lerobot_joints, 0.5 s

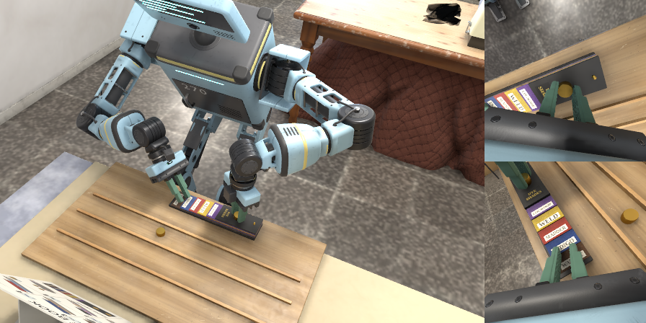R joints 88 11 -59 105 -128 74 6, 501 110 790, 23 64 -73, 94 -35 -1, 16. L joints 140 55 -107 109 -83 83 -165, 507 287 810, 0 0 -100, 59 80 0, 24. Torso joints 270. Camera 1271 534 1723, -71 -23 -67, -38 92 8
{"right_j1.pos": 88.4, "right_j2.pos": 10.8, "right_j3.pos": -59.4, "right_j4.pos": 105.0, "right_j5.pos": -127.6, "right_j6.pos": 74.3, "right_j7.pos": 6.0, "right_grip.pos": 14, "left_j1.pos": 140.2, "left_j2.pos": 55.2, "left_j3.pos": -106.8, "left_j4.pos": 108.7, "left_j5.pos": -83.4, "left_j6.pos": 82.8, "left_j7.pos": -164.7, "left_grip.pos": 21, "t1.pos": 270.2}

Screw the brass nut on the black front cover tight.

{"right_j1.pos": 88.3, "right_j2.pos": 10.7, "right_j3.pos": -59.9, "right_j4.pos": 104.5, "right_j5.pos": -127.8, "right_j6.pos": 74.5, "right_j7.pos": 5.9, "right_grip.pos": 14, "left_j1.pos": 140.0, "left_j2.pos": 55.3, "left_j3.pos": -106.5, "left_j4.pos": 108.5, "left_j5.pos": -83.5, "left_j6.pos": 82.9, "left_j7.pos": -169.5, "left_grip.pos": 35, "t1.pos": 269.9}
